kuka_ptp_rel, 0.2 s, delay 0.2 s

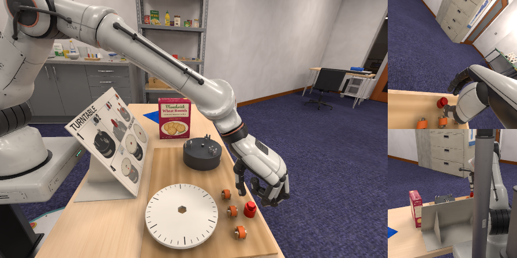R joints 15 38 81 -25 30 18, 794 -203 828, 0 0 -100, 89 -46 0, 40, tips 22 36 177, 34 97 178, 9 97 178, -14 57 94, -31 55 85. Torso joints 405. Base. Camera 561 -543 1208, 13 89 -45, 99 -12 5

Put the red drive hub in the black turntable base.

PTP_REL {A1 -0.03, A2 0.59, A3 0.33, A4 -0.37, A5 -1.01, A6 0.99}
GRIP(40.0)
